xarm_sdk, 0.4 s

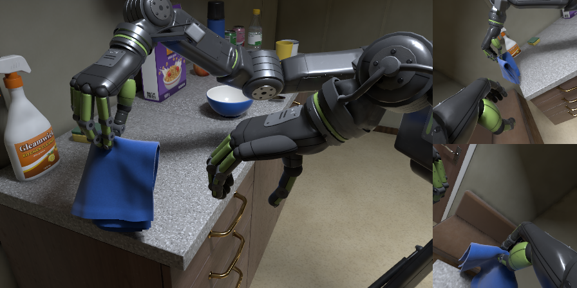R 692 -154 198, 19 17 -97, 70 66 25, 4, tips 13 32 125, 19 50 125, 4 51 127, -13 47 122, -28 49 109. L 531 14 178, 12 -11 -99, -76 63 -17, 49, tips 14 -15 124, 21 -79 125, 3 -79 125, -12 -80 122, -28 -82 109. Camera 709 340 453, -32 -81 -49, -93 36 0
right.set_servo_cartesian([692.4, -153.8, 198.4, 165.3, 0.5, 133.3])
right.set_gripper_position(34)
right.move_thumb(13.1, 31.9, 125.0)
right.move_index(18.7, 50.3, 125.4)
right.move_middle(3.8, 51.3, 126.5)
right.move_ring(-12.6, 47.4, 122.1)
right.move_little(-27.8, 49.3, 109.4)
left.set_servo_cartesian([530.8, 13.6, 178.1, -170.3, -0.4, -130.1])
left.set_gripper_position(437)
left.move_thumb(14.4, -14.7, 124.4)
left.move_index(20.9, -79.2, 125.2)
left.move_middle(3.5, -79.1, 125.0)
left.move_ring(-12.5, -79.8, 121.6)
left.move_little(-27.8, -81.8, 109.3)

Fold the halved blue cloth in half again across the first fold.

right.set_servo_cartesian([735.7, -112.8, 149.6, 162.0, 0.8, 135.8])
right.set_gripper_position(0)
right.move_thumb(17.1, 57.7, 116.0)
right.move_index(19.2, 35.4, 119.5)
right.move_middle(4.4, 43.5, 122.6)
right.move_ring(-12.6, 47.2, 122.0)
right.move_little(-27.7, 49.6, 109.4)
left.set_servo_cartesian([530.9, 14.4, 178.1, -170.2, -0.5, -130.1])
left.set_gripper_position(439)
left.move_thumb(14.6, -15.3, 124.4)
left.move_index(20.9, -78.8, 125.2)
left.move_middle(3.5, -78.6, 125.0)
left.move_ring(-12.5, -80.0, 121.6)
left.move_little(-27.7, -81.4, 109.3)
